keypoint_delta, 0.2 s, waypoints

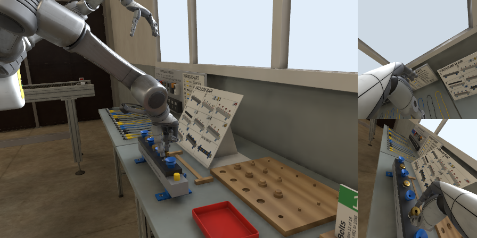R -60 307 812, 0 100 0, 33 0 94, 11, tips 16 32 134, 17 70 135, 7 48 68, -11 47 60. L -159 -91 1338, 0 100 0, -84 0 -54, 104, tips 9 10 133, 25 -112 135, 6 -113 135, -11 -113 131. Camera 415, -1 24 97, 100 5 0

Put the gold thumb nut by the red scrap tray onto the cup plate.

R500505500504501511497501490t499511498i501490497m500499501r500499500 L500500500500500500500500501
